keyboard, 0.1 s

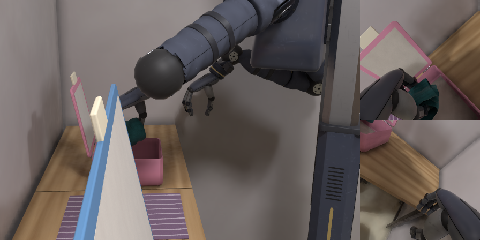R 71 426 1561, 1 100 1, -100 1 0, 38, tips 15 20 124, 21 73 125, 4 73 125, -12 74 121, -28 76 109. L -132 389 1212, -1 100 0, 100 1 -3, 19, tips 16 -25 124, 21 -59 125, 4 -60 126, -13 -54 122, -28 -56 109. Base. Camera 510, 0 28 96, 100 -1 0

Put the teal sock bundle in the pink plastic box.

L> f6 s2 x1
